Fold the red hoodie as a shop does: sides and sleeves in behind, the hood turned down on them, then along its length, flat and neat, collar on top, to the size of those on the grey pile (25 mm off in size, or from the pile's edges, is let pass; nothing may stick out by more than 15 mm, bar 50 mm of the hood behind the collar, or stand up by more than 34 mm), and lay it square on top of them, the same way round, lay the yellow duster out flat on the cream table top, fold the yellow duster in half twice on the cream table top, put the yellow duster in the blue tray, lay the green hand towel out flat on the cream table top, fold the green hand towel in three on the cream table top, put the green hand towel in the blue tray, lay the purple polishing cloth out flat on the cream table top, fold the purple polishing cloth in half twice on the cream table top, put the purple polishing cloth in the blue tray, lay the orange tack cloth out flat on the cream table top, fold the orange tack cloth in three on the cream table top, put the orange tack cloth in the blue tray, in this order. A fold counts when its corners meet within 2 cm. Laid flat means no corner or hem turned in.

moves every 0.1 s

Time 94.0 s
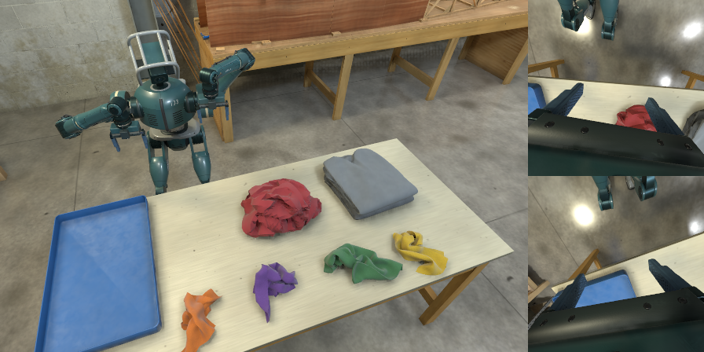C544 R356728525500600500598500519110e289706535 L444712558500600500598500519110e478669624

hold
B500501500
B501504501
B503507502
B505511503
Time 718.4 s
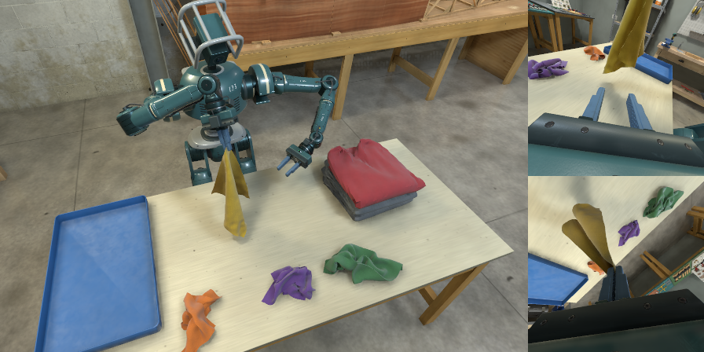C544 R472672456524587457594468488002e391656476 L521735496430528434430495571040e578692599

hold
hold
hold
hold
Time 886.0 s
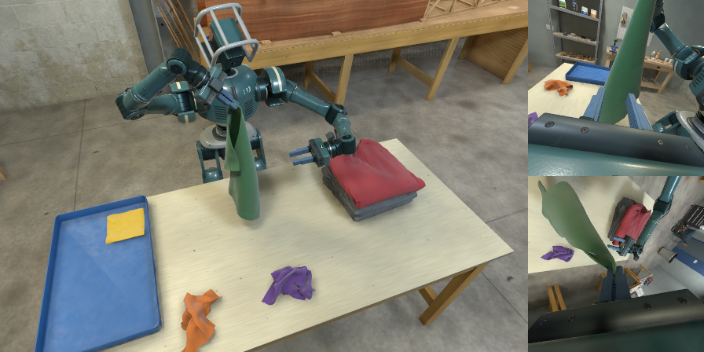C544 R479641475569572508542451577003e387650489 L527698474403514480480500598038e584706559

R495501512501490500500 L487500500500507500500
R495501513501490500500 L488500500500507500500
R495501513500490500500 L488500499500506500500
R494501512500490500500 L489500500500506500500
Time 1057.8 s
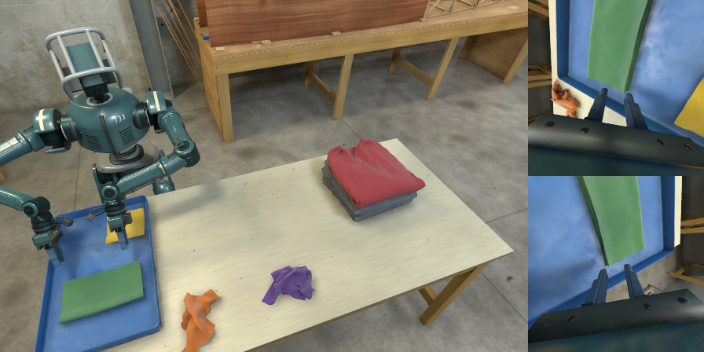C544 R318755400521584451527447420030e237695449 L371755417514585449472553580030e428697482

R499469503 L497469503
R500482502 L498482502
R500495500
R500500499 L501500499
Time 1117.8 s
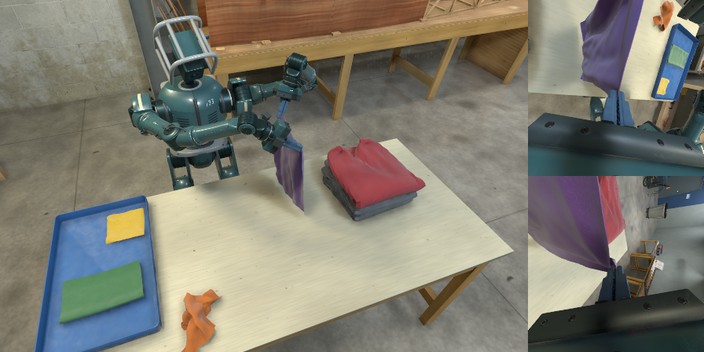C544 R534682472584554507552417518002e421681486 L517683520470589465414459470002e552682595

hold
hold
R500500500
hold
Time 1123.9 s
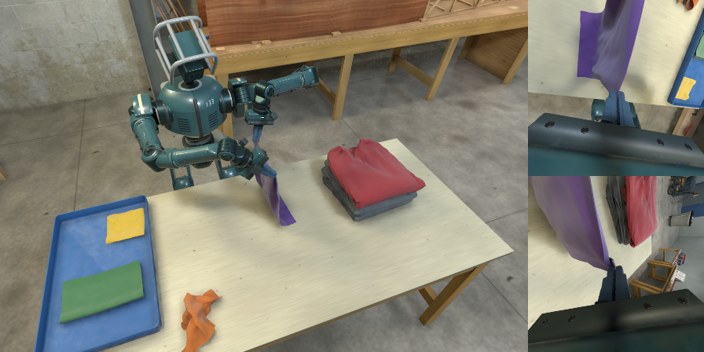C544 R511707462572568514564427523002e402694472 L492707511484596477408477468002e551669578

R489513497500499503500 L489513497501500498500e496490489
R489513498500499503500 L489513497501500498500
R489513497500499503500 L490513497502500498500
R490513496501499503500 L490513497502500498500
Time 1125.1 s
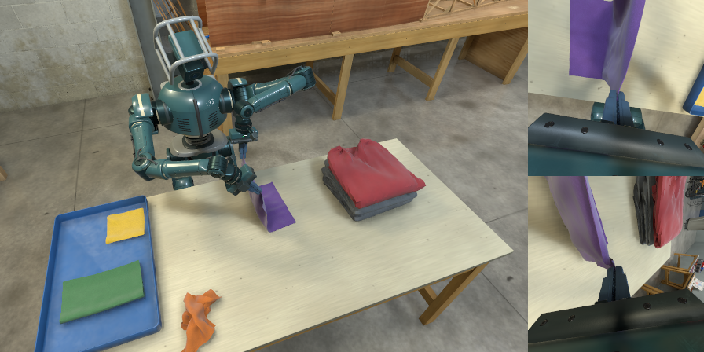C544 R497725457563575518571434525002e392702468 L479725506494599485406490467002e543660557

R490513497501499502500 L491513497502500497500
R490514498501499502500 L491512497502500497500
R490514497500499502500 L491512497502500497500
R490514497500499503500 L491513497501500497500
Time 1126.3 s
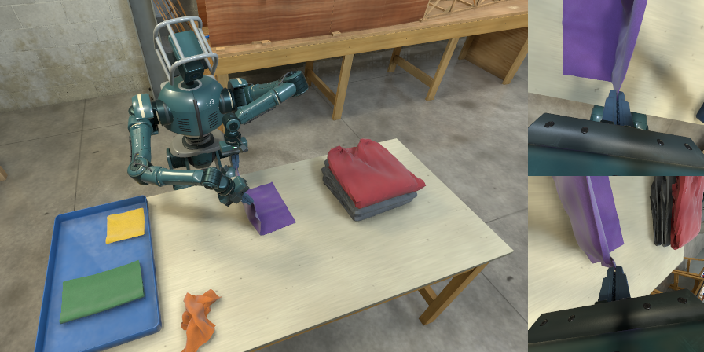C544 R489736455558579521574438526002e387707467 L471736504503600490406499467002e533657541

hold
hold
hold
hold
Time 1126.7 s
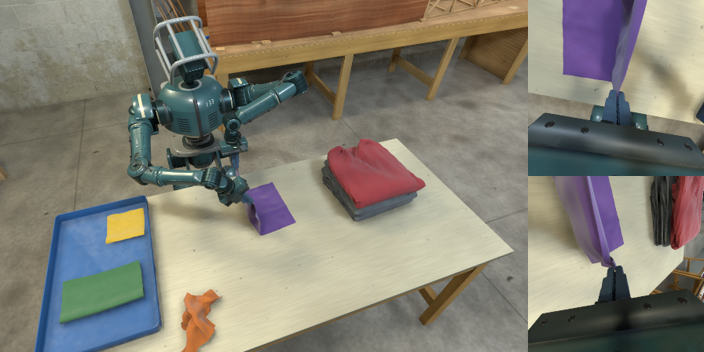C544 R489736455558579521574438526002e387707467 L471735504503600490406499467002e533657541

hold
hold
B500498500
B501492500
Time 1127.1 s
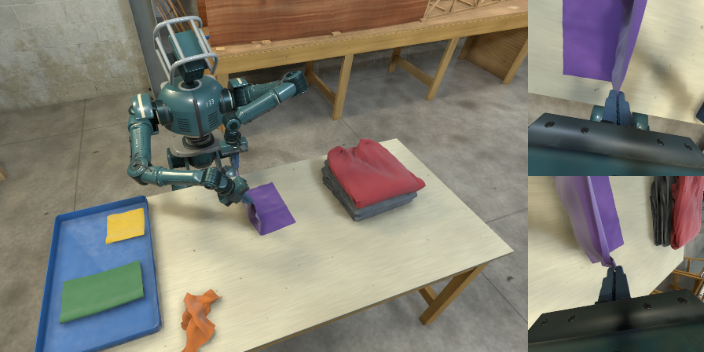C544 R489736455558579521574438526002e387707467 L471735504503599490406499467002e533657541

L500500500500500499500 B501484499
B501477499
B502473499
R500500500 B502474499
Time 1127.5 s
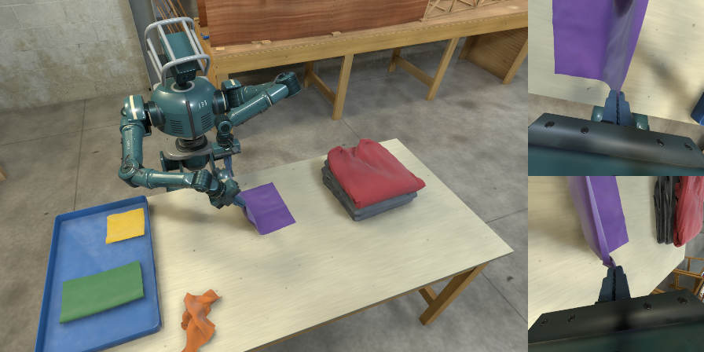C544 R480736451558579520574438526002e378707464 L462735500503599490406500467002e524657537

B502478499
B501484499
hold
hold
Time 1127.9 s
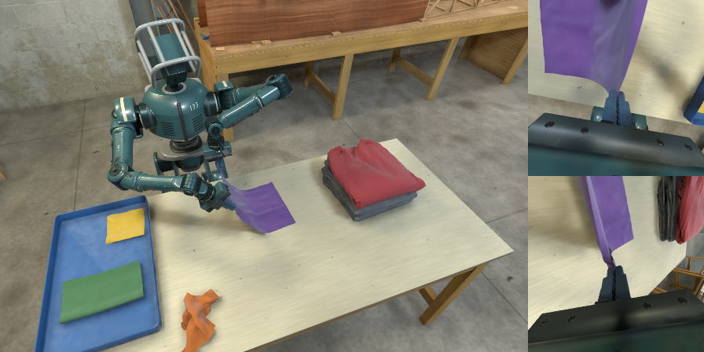C544 R473736448559578520574438526002e371707461 L455735497504599490405500468002e517657534

hold
L500500500
hold
hold
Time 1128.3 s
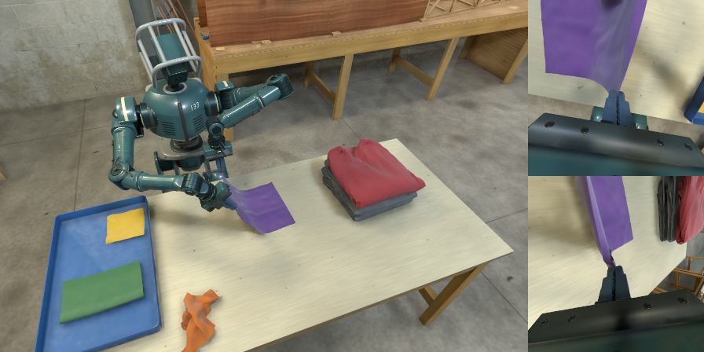C544 R473736448558579520574438526002e372707461 L456735497503599490405500468002e518657534

hold
hold
R495507499500500501500 L495507500501500498500
R491513499500499502500 L491514499502500497500
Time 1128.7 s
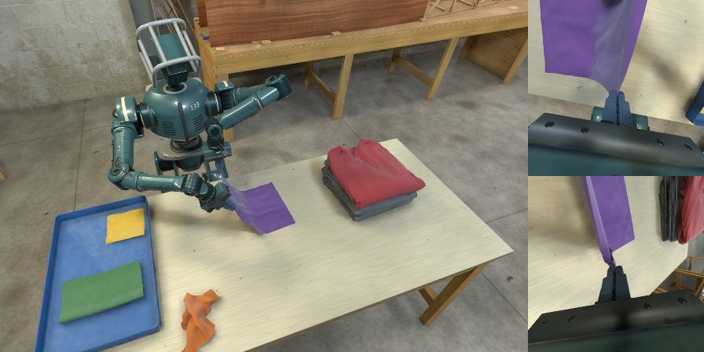C544 R472738448557579520575439526002e371708461 L455738497505599491405502468002e516657532

R489516498500499502500 L490517498502500496500
R489515498500499502500 L490517498503500496500
R489515498501499502500 L489516498503500496500
R489515498501500502500 L489515497502499496500
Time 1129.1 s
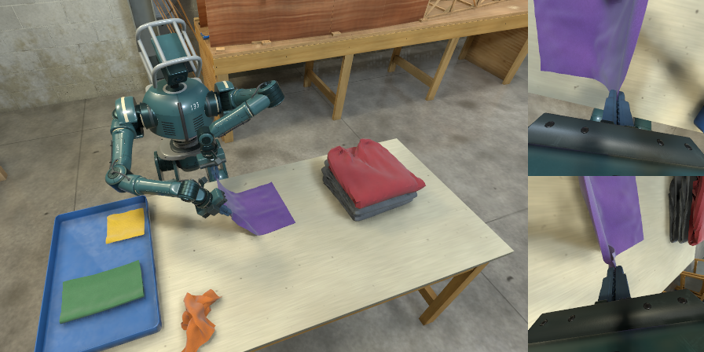C544 R467745447555581522576441527002e368711461 L450745496511599496406509468002e508658523

R489516498500500502500 L489515498502500496500
R489515498500499502500 L490516498502500496500
R489517497500499502500 L490518497502500497500
R488519496500499502500 L489518496502500497500
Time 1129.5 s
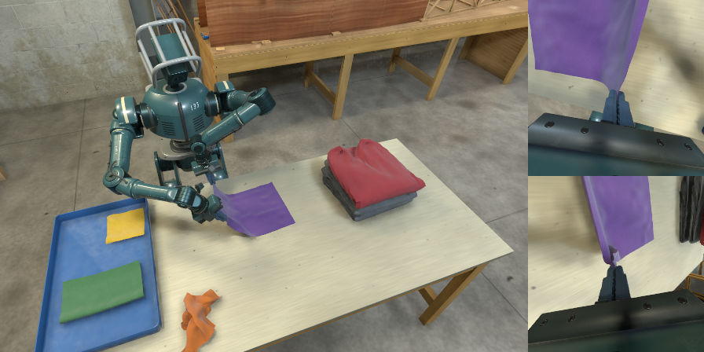C544 R462752446552582522578443527002e365714461 L445753495517599499407516468002e500661514

R488519496500499502500 L488518496502500496500
R488518496500500502500 L488517496501500496500
R487518496501500503500 L488518496501500497500
R487518496 L488518497502500497500
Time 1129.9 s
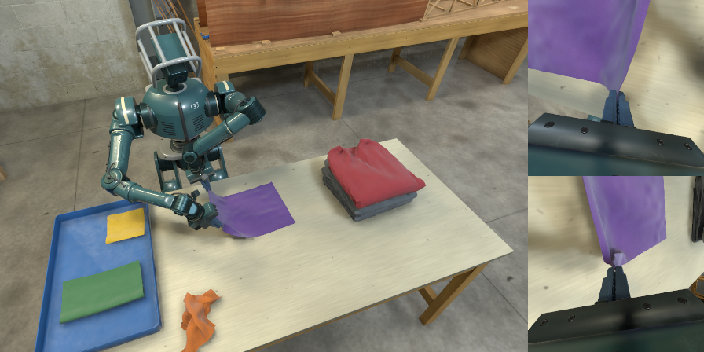C544 R457760444549584523579446527002e362717462 L440761493522597502408522468002e490666506

R488519497500499502500 L488518497502500497500
R488518497500499502500 L489517497501500497500e477510489
R489517496500500502500 L490517497501500496500
R490517496500500502500 L490516496502500496500
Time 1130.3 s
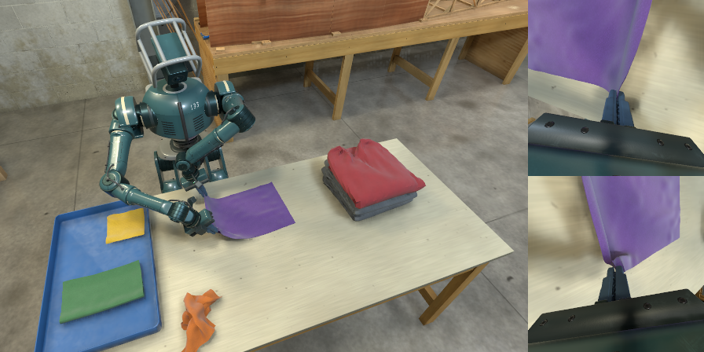C544 R452768442547585524581448528002e359720462 L435768491528596504409528469002e480671501

R491517497500499502500 L491516496502499497500
R491516497 L492516496502499497500
R490517497500500502500 L491516497501500497500
R491516497500500502500 L490515497501500497500
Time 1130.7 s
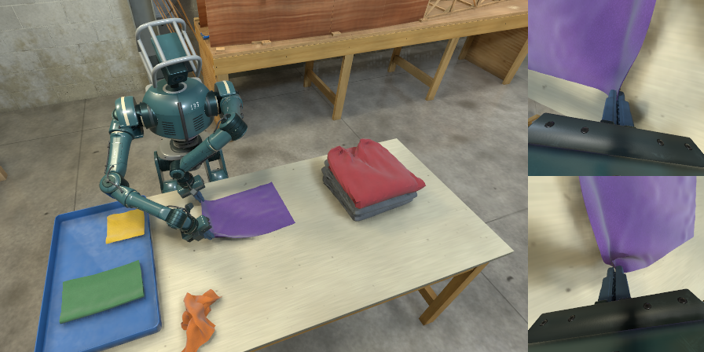C544 R448775441545586524582450528002e358722463 L431775490532595507411532469002e473678498

R495510498 L494509498501500498500
hold
hold
hold
hold
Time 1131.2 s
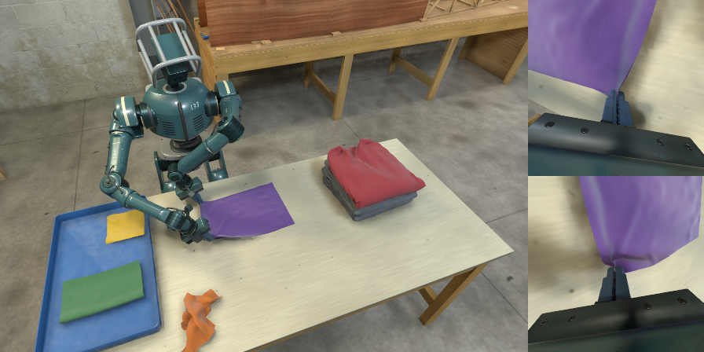C544 R447778440544586524582450528002e357723464 L430777489533594508411534469002e470680497

R498502499 L498503499
R496505499 L496506498500500499500e497511498
R495507498 L495507498501501498500e497516497
R496506498 L494507499
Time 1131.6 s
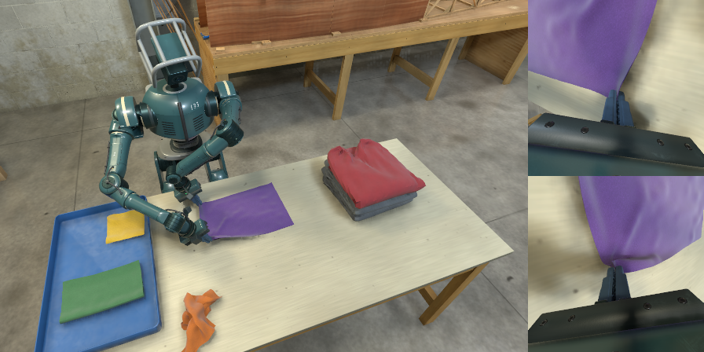C544 R445780440544586524582450528002e356724464 L428779489535593509412536470002e469684496

R496506499 L494507499500500499500e495513498
R496506499 L495507498500500498500
R498503499501500500500 L497504499e498510499
L499501500
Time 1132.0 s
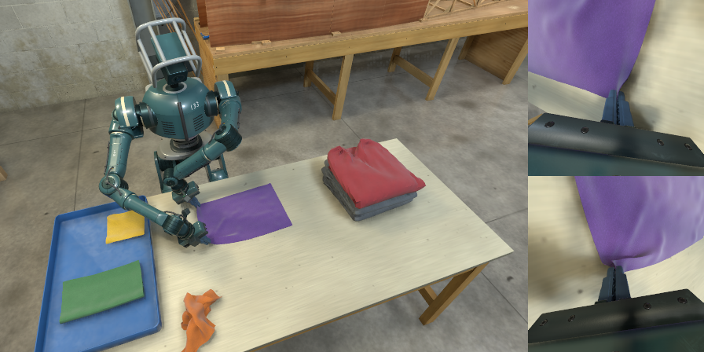C544 R444781439544586525582450528002e356725464 L426782488537593509412538470002e467689495

hold
hold
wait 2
R500500499499500500500
R500499497498501500500
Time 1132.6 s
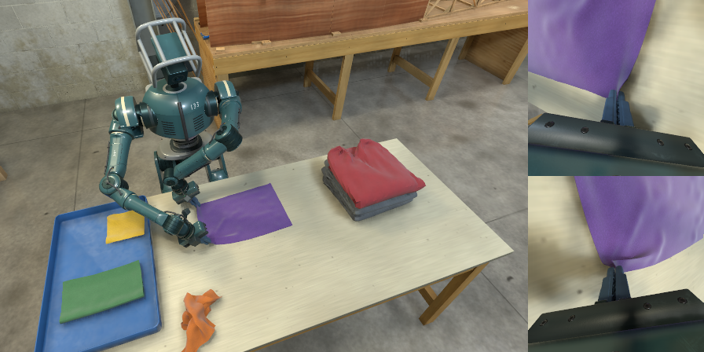C544 R444781439544586525582450528002e356725464 L426782488537593509412537470002e468689495

R501498495497502501500
R502498494496502501500
R502497494495502500500
R501497493496502500500
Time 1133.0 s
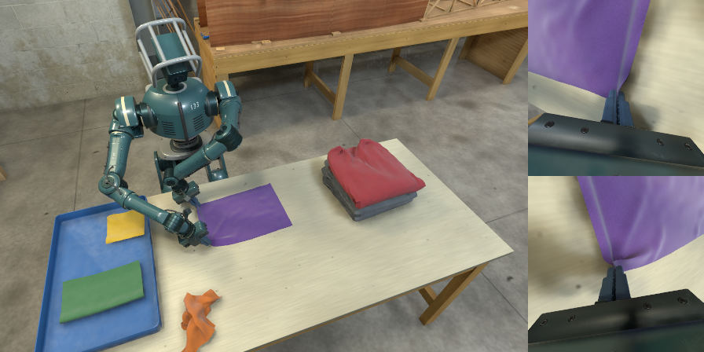C544 R445781437544588519583452528002e355724464 L427782488537593508412537470002e468689495

R501498493496502500500
R500501503501499500500 L500500500
hold
hold
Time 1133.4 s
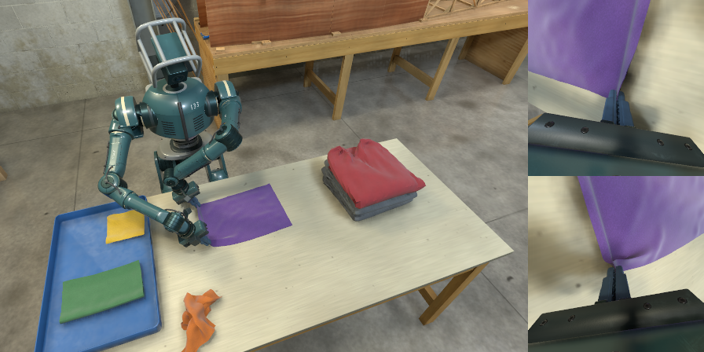C544 R445780437544588518583452529002e355724464 L427782488537593508412537470002e468689495

hold
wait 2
R500500498
R501500496
R502499495499501500500
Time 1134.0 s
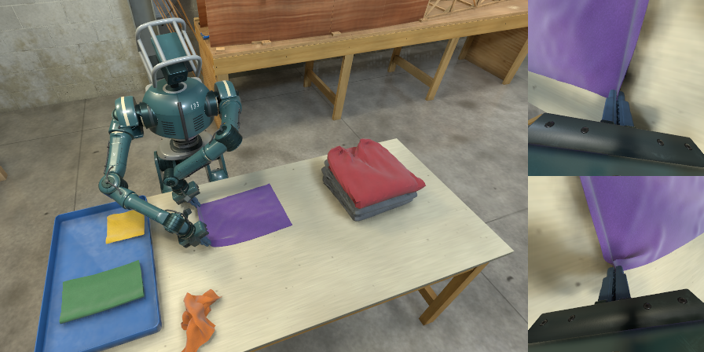C544 R445781436544588519583452529002e356724464 L427782488537593508412537470002e468689495

R502499494
R501499493
R501500492498501500500
R500500501499500500500 L500500500500500500500
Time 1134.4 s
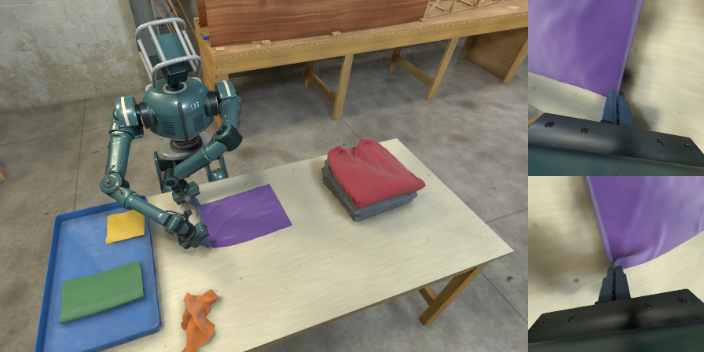C544 R445781435544588518583453529002e358723464 L427782487537593508412538470002e468689495

hold
R499500500
hold
hold
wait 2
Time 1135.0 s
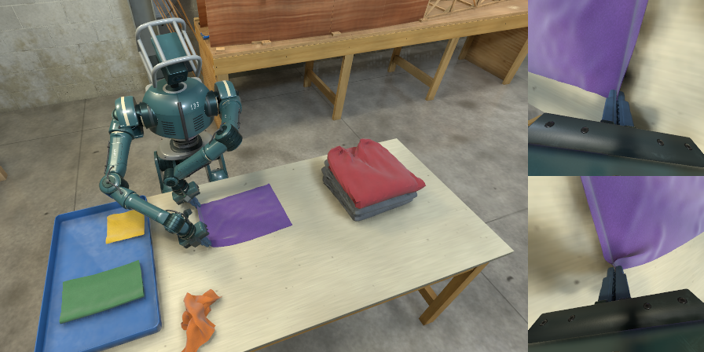C544 R445780436544588518583453529002e357723464 L427782487537593508412537470002e468689495

R499500499499502499520
R499500498498502499500
R499500498498501500500
L500500500
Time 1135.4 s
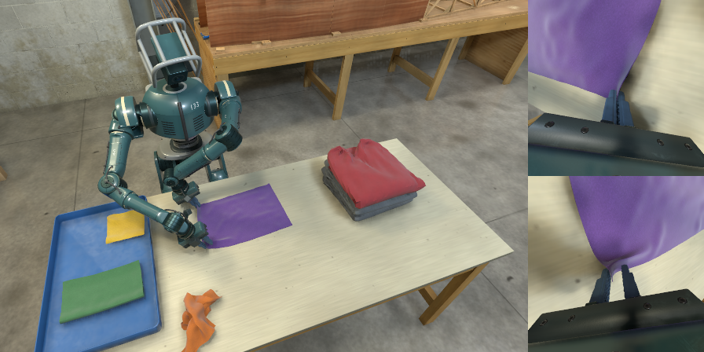C544 R445780435545588515584453528022e356723464 L427782487537593508412537470002e468689495

R500500500499501500500
R499501499
R495502497499500503500
R491502495498500506500
